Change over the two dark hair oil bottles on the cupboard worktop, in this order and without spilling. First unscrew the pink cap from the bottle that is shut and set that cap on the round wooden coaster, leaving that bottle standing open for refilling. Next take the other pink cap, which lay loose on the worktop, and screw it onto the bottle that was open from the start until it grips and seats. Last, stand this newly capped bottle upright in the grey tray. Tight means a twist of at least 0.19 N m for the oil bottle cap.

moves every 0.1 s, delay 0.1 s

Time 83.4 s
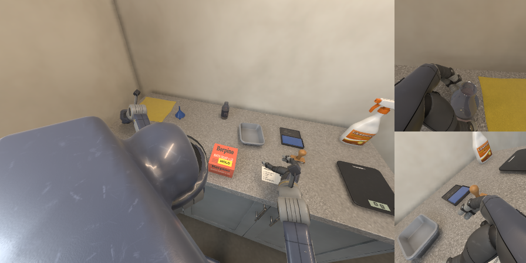C542 R581624343477543588597500525080t515500624i524594626m507594625r490541566l478539560e554627218 L404631427501575567600501497067t516495625i524413626m506413625r490460559l478461553e464618325

L499477492r500500503l500500502
L499464489r500500502l500500502
L500455488500501500500r500500502e500493510
L506453492500503500500r500500502e503490515
L515458498500505500500r500500502l500500502
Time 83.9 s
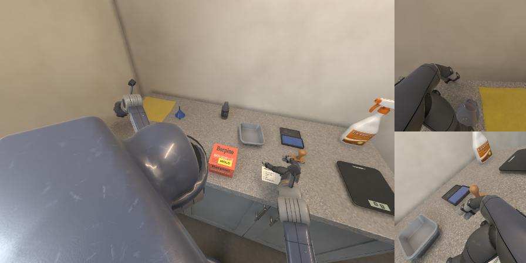C542 R581624343477543588597500525080t515500624i524594626m507594625r490541566l478539560e554627218 L405614423502574567600501496080t515501624i523406625m506406625r490460563l478461557e464616327

L530471502500509500500r500500502
L544486504499513500500r500500502
L550492506499515500500l501500501
L551493508499515500500
L549496508499515499500
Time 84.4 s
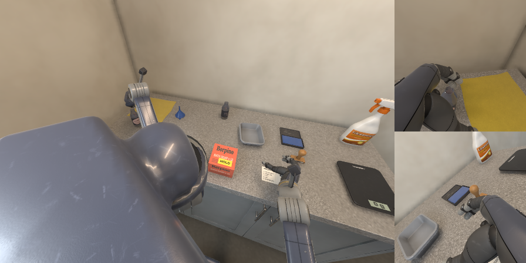C542 R581624343477543588597500525080t515500624i524594626m507594625r490541566l478539560e554627218 L426603426515575564597501475080t515501624i523406625m506406625r490460566l479461559e468615330

L547498507499515499500e506502499
L547499506500515500500e505503499
L548498505500516500500
L548498507499516500500
L548499510499515500500
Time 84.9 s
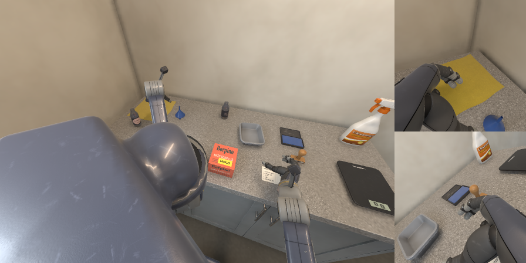C542 R581624343477543588597500525080t515500624i524594626m507594625r490541566l478539560e554627218 L454602430533576556585501448080t515501624i523406625m506406625r490460566l479461559e472617331

L549499509499515500500
L551498507500515500500
L552497506500515500500e507496505
L552498506500515500500e506495506
L550500506500515501500
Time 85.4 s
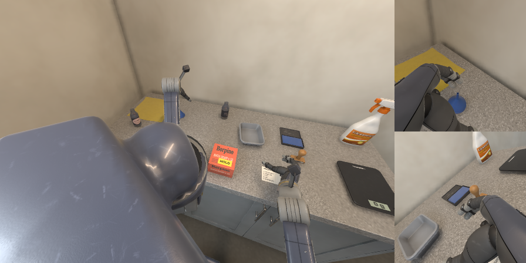C542 R581624343477543588597500525080t515500624i524594626m507594625r490541566l478539560e553627218 L483602435547577543567500426080t515501624i523406625m506406625r490460566l479461559e477615334

L549503506499515501500
L548504507499515500500
L546505508500515500500
L546506509500515500500
L547508509500514500500
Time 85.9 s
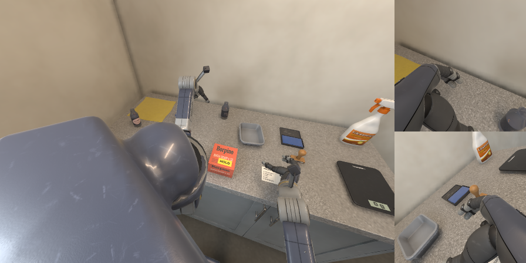C542 R580624343477543588597500525080t515500624i524594626m507594625r490541566l478539560e553627218 L510604439556578527543500410080t515501624i523406625m506406625r490460566l479461559e483612338

L542512506500511500500
L533515502500507500500e507498502
L520513501501503500500
L510509500
L504505499
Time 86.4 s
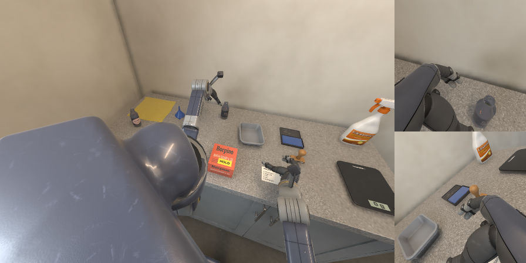C542 R580624343477543588597500525080t515500624i524594626m507594625r490541566l478539560e553627217 L528612442559579518529500404080t515501624i523406625m506406625r490460566l479461559e487609341

L501501499500500500500
hold
hold
L506508502t500495500i500505500m500505500
L513518506
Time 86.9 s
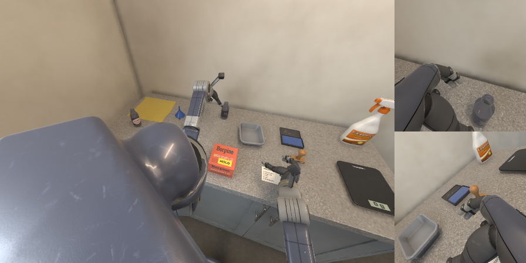C542 R580624343477543588597500525080t515500624i524594626m507594625r490541566l478539560e553627218 L530613443559579518529500404080t515501624i523406625m506406625r490460566l479461559e488610340

L518523507m500505500
L519523506t500498500i500501500m500501500
L518523505t500491500i500504500m500505500r500500498l500500499
L516521503t500496500i500502500m500502500r500500499l500499500
L512517502t501489500i500506500m500506500r500499498l500500498
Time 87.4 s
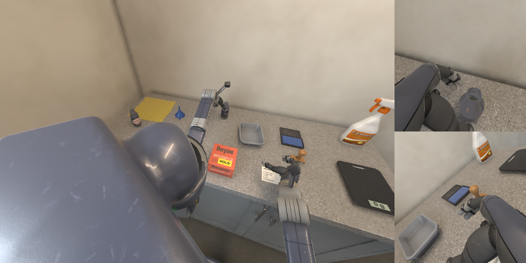C542 R580624343477543588597500525080t515500624i524594626m507594625r490541566l478539560e553627217 L540627447559579517529499404065t515492625i523412625m506413625r490460565l479461559e492609340

L508512501t500503500i500499500m500499500r500500501l500500501
L503505500m500498500
hold
hold
hold
Lt500496500i500504500m500504500
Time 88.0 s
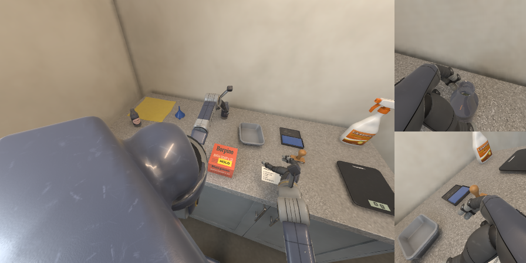C542 R580624343477543588597500525080t515500624i524594626m507594625r490541566l478539560e553627218 L543631448559579518529500404067t515494624i523412625m506412625r490460566l479461560e494609340

L500499499t500495500m500505500
Li500505500m500505500
Lt500496500i500505500m500505500
Lt500496500i500505500m500505500
Lt500496500i500505500m500505500
Lt500496500i500505500m500505500
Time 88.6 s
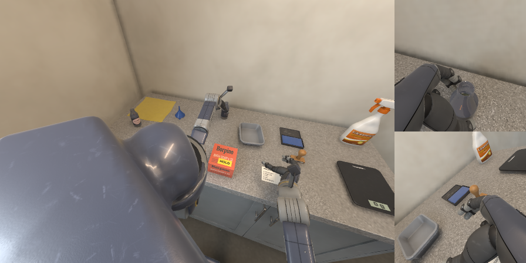C542 R580624343477543588597500525080t515500624i524594626m507594625r490541566l478539560e553627217 L543631448559579518529500404053t515487625i523419625m506420625r490460566l479461560e495609340

Lt500496500i500505500m500505500
Lt500496500i500505500m500505500
Lt500501500i500505500m500505500
Lt500497500i500502500m500502500
Lt501488498i500505499m500504498r500500498l500500498
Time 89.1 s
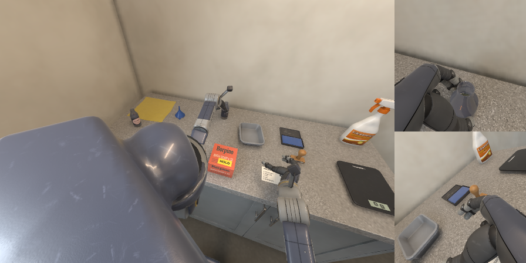C542 R580624343477543588597500525080t515500624i524594626m507594625r490541566l478539560e553627217 L543631448559579518529500404044t515485625i524426626m506426626r490460566l479461560e495609340

Lt501478496i499507498m500507497r500500497l501500497
Lt502476495i499509498m500509497
Li499511498m500511497r500500497l501499497
L499496498r500500497
L500487498500501500500l500500498
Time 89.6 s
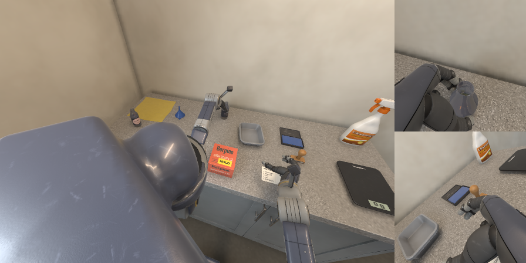C542 R580624343477543588597500525080t515500624i524594626m507594625r490541566l478539560e553627217 L543631448559579518529500404041t515482624i524427625m506426625r490460563l479461557e494609340

L500475499r500500497l500500498
L499465498501501500500
L499461493500502500500r500499497l500499498
L504468479500504500500e496500500
L510479465500506500500e495511491
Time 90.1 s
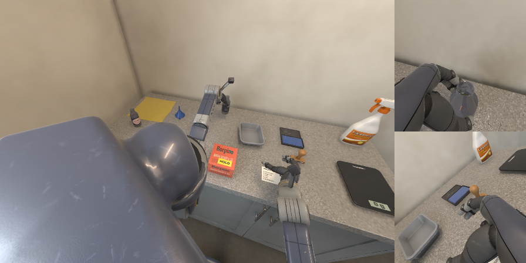C542 R580624343477543588597500525080t515500624i524594626m507594625r490541566l478539560e553627217 L543618447559579516527500404041t515482624i524427625m507426625r490460559l479460553e495606343

L514489457500506500500r500499498l500499498e498517485
L517494455500507500500
L517497455500508500500
L517497456500508499500r499498499
L518498455499507499500
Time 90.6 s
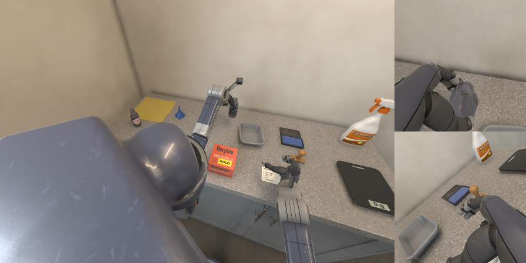C542 R580624343477543588597500525080t515500624i524594626m507594625r490541566l478539560e553627218 L551612425561579510516501401041t515482624i524427625m507426625r490459556l478459551e493615334

L518498454499507500500
L516499454500508500500
L515499454500508500500e497511483
L515499453499508500500e497510484
L514499454499507500500e499510484
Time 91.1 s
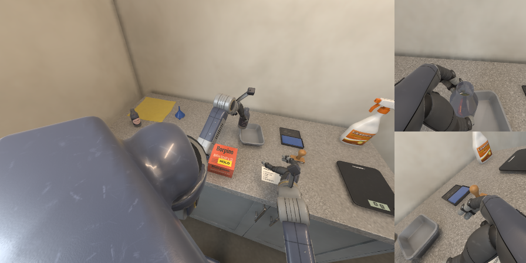C542 R580624343477543588597500525080t515500624i524594626m507594625r490541566l478539560e553627218 L560612400562579502502501400041t515482624i524427625m507426625r490457556l478458551e493623324

L516501455500507500500
L517502457500508500500
L518505456500508500500
L518509456500507500500
L514516463500506500500
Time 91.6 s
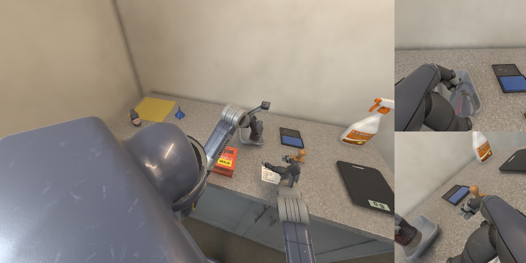C542 R580624343477543588597500525080t515500624i524594626m507594625r490541566l478539560e553627218 L569613376561579493488500401041t515482624i524427625m507426625r490457556l478458551e493628314

L510522473500505500500
L505523485
L501521496
L499519500499501500500
L499517501
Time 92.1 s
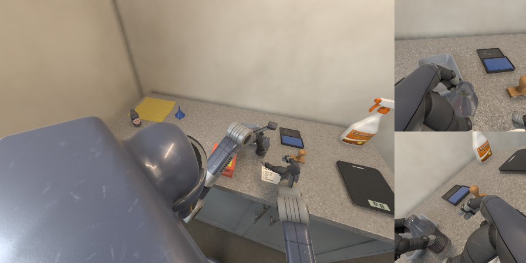C542 R580624344477543588597500525080t515500624i524594626m507594625r490541566l478539560e553627218 L574624364560579489481500402041t515482624i524427625m507426625r490457556l478458551e491632302

L499513499
L499510498
L499505498
hold
hold
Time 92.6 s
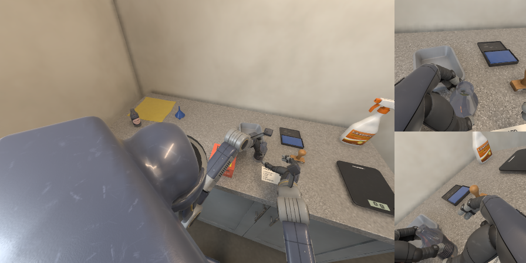C542 R580624344477543588597500525080t515500624i524594626m507594625r490541566l478539560e553627218 L574631364560579488481500402041t515482624i524427625m507426625r490457556l478458551e489633298

L500500499t501488498i499505499m500505499
L500501498t499500500i500501500m500501500
L499500498501500500500t500501500i500498500m500498500
Lt500502500i500497500m500497500
Lt500503500i500496500m500496500
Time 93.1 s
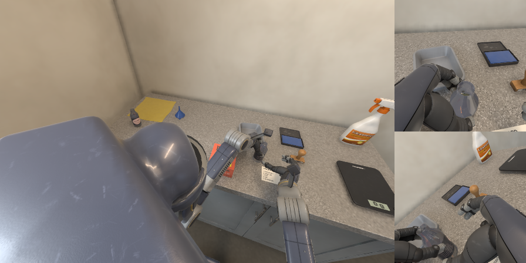C542 R580624344477543588597500525080t515500624i524594626m507594625r490541566l478539560e553627218 L574632365560579488481500402044t515484624i524426625m507425625r490457556l478458551e489633298

L499499499500501500500t500507500i500491500m500492500r500501502l500501501
L499498499t500515500i500484500m500485500r501503503l501503503
L499495499t500514500i500484500m500485500r500502506l501502505
L497486499r500501504
L493475499r500500503l500500502
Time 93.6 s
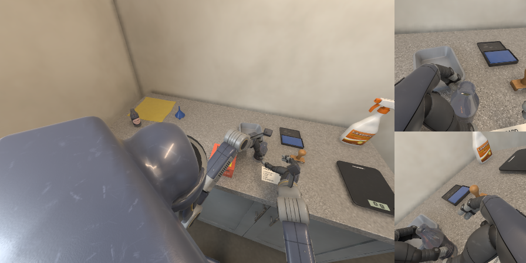C542 R580624344477543588597500525080t515500624i524594626m507594625r490541566l478539560e553627218 L574631365560579488480500402073t515497625i524410626m507410625r490460559l479461554e489633298

L485465500501502501500r500500502l500499503
L476462501502504502500r500500502e501494524
L463474506503508506500r500500502l500500503e495495521
L452489511504512509500r500500502
L448497512505514510500r500500502
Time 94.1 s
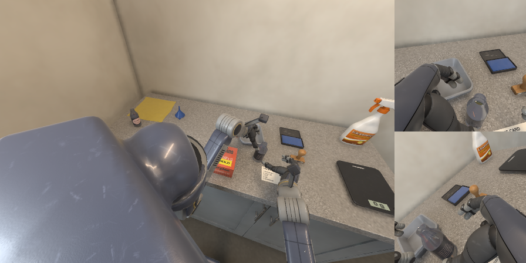C542 R580624344477543588597500525080t515500624i524594626m507594625r490541566l478539560e553627218 L563616366556582486474502404081t515501624i524406626m507406625r490459563l478460558e489631307

L448501511505514511500r500500502
L448503511505514511500
L449503511506514511500
L450502510506514511500
L451502510506514511500
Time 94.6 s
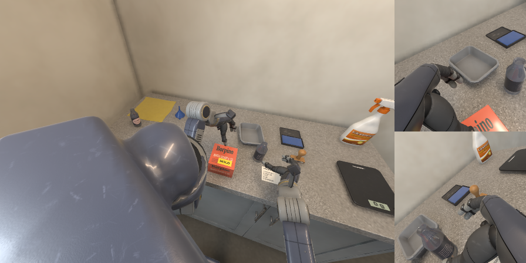C542 R580624344477543588597500525080t515500624i524594626m507594625r490541566l478539560e553626218 L533617373534593483449503414081t515501624i524406626m507406625r490460566l478461559e483629312

L450506510507514511500
L449510508508515511500e482496503
L450513505509515511500
L454516501510514510500
L463519499509512508500
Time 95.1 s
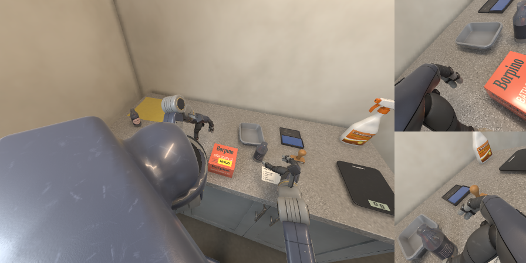C542 R580624343477543588597500525080t515500624i524594626m507594625r490541566l478539560e553627218 L505622378510599491427501432081t515501624i524406626m507406625r490460566l478461559e475627315

L473521499507509506500
L485518499504505504500
L495513499501502502500
L499507499
hold
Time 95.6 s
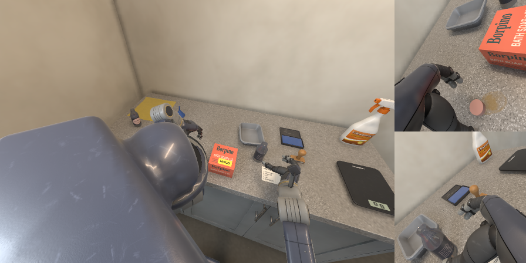C542 R581624343477543588597500525080t515500624i524594626m507594625r490541566l478539560e554627218 L492632379500600500418500443081t515501624i524406626m507406625r490460566l478461559e474629309

hold
hold
R497505508t500505500i500496500m500495500 L500507500t500492500i500508500m500509500
R495511519 L501515501t500488500i500511500m500512500
R493513525i500496500m500495500 L501518501t499488500i500511500m500512500
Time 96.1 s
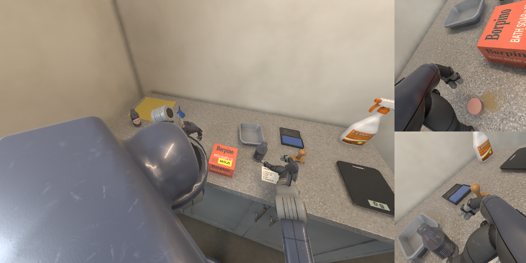C542 R580626347477543588597500525075t515502625i523592626m506592625r490541566l478539560e554626219 L492635379500600500418500443073t516498625i524410626m507411625r490460566l478461559e475629308

R492514526t500503500i500496500 L500517501t499491500i500504500m500505500
R492513524t500507500i500497500m500496500l501500499 L500515499t500497500i500505500m500504500
R494511521t500501500m500499500l501500500 L500513498t500497500
R496508516t500507500i500497500m500496500l501500499e500490516 L500511498t500497500i499503500m500503500
R497505511t500498500i501500500m500501500l500500501e501492512 L500509499t500498500i500501500m500501500
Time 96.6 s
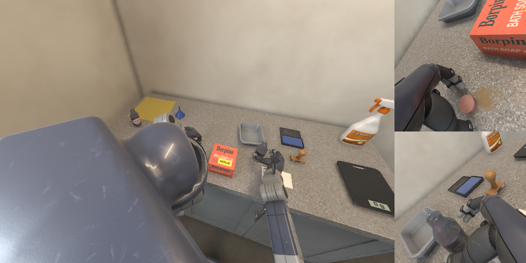C542 R576633360477542588597500525065t515508625i523588626m506587625r490541566l479539559e552621230 L492644379500600500418500443052t515487624i524420626m507420625r490460566l478461559e477631303

R499502505 L500505499t500494500i500504500m500503500r500500499
Ri500501500 Lt500501500i500501500m500499500r500500501
Lt500501500r500500501
Li500498500r500500501
Rt500504500i500497500m500496500 Lt500496500i500505500m500504500
Rt500505500i500496500m500495500 Lt500495500
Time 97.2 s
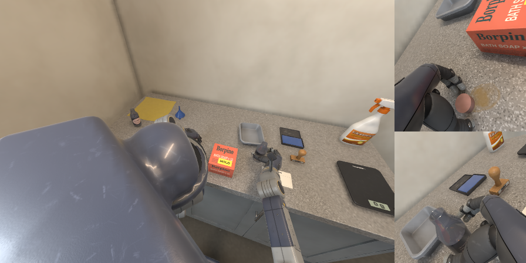C542 R576634363477543588597500525066t515506625i524587626m506588625r490541566l479539560e552618234 L492646380500600500418500443050t515485625i524421626m507421625r490460566l478461559e478631302

Ri500496500m500495500 Lt500495500i500506500m500505500
Rt500504500i500496500m500495500 Lt500495500i500506500m500505500
Rt500504500i500496500m500495500 Lt500496500i500506500m500505500
Rt500504500i500495500m500495500 Lt500496500i500506500m500505500
Rt500504500i500495500m500495500 Lt500496500i500506500m500505500
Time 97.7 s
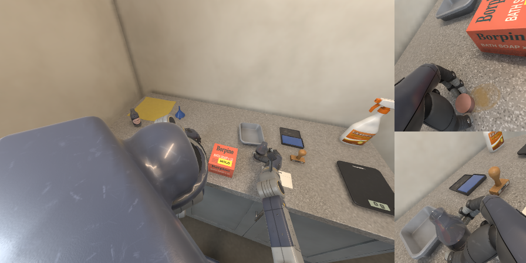C542 R576634363477543588597500525052t515513625i524581626m506579625r490541566l479539560e552618234 L492646380500600500418500443033t515478625i524431626m507429625r490460566l478461559e477631302

Rt500504500i500495500m500495500 Lt500495500i500506500m500505500
Rt500504500i500494500m500495500 Lt500500499i500501499m500505500
Rt500499500i500494500m500498500 Lm500505500
Rt500500499i500499500m500499500 Lt501492499i499505499m500501500r500500499
Rt500510499i499496499m500496499r500500499l500500499 Lt501482496i499510498m499504498r500500497l501500498
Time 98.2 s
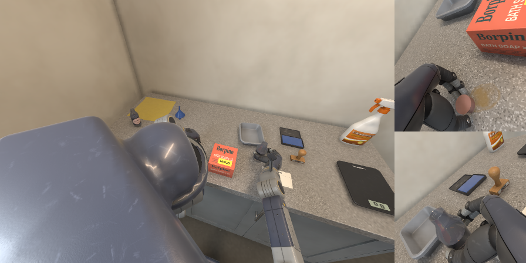C542 R576634363477543588597500525045t515514625i524574626m506575625r490541566l479539560e552618234 L492646380500600500418500443029t515478624i524434625m507435626r490460566l478461559e477631302

Rt501521496i499493498m500492497r500500497l501500497 Lt502478495i499511498m499506497
Rt502527494i499489497m499489496 Li498511497r500500497l501499497
Rt502525495i499489498m499489497r500500497l501501497 Lt502482496m500507497r500500497
Rt502525495i499487498m499487497r500500497l501500497 Li498512497r500500497l501500498
Lr500500497l500500498
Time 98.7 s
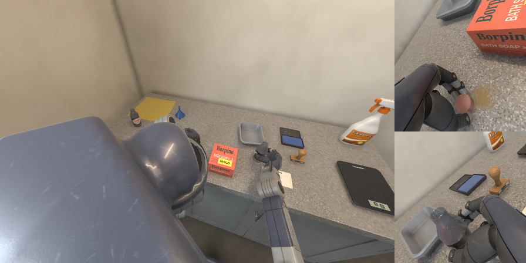C542 R576634363477543588597500525042t515518624i524574625m506574625r490541562l479539557e552618234 L492646380500600500418500443026t514475624i524435626m506435625r490460562l479460556e478631302

Rr500500497l500500498
Lr500500497l500500498
Rm500488496r500501497l500500498 L500497499
L500489499t503481495r500499497l500499498
R499500498r500501498l500501498 L502479498500499500500
